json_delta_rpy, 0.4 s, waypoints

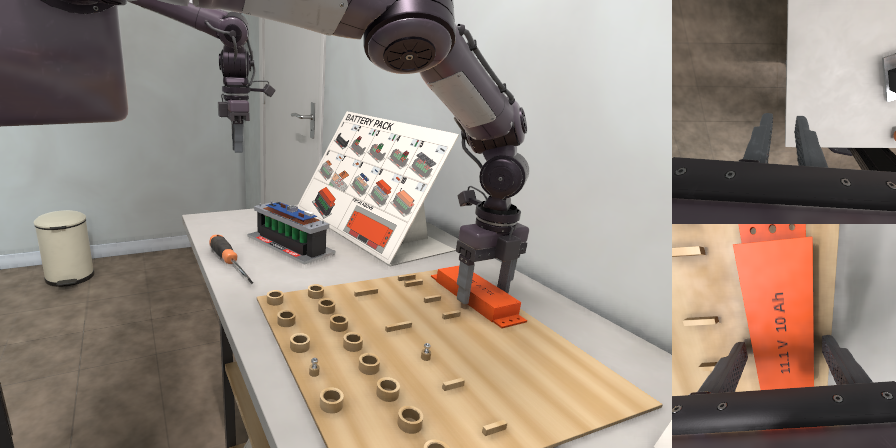R 603 -366 28, 0 0 -100, 95 -31 0, 78. L 540 340 171, 0 0 -100, -37 -93 0, 23. Base. Camera -64 -695 389, 64 69 -34, 74 -67 5

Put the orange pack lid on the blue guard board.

{"right": {"position": {"x": 0.0, "y": -0.1, "z": 0.0}, "grip": 0.35}, "left": {"position": {"x": 0.2, "y": -0.4, "z": 0.1}}}
